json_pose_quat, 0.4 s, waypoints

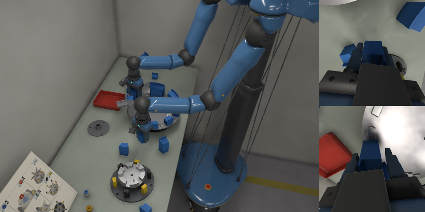R 507 -175 123, 0 0 -100, -62 78 0, 56. L 545 141 108, 1 0 -100, -54 84 0, 39. Base. Camera 752 1022 1159, -23 -70 -68, -95 30 2
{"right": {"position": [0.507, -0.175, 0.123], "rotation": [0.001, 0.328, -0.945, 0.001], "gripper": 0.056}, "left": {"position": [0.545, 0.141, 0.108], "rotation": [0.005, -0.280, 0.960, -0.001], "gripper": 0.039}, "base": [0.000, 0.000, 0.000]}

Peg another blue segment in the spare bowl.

{"right": {"position": [0.505, -0.179, 0.192], "rotation": [-0.032, 0.324, -0.945, 0.011]}, "left": {"position": [0.468, 0.098, 0.146], "rotation": [0.002, -0.373, 0.928, 0.002], "gripper": 0.000}}
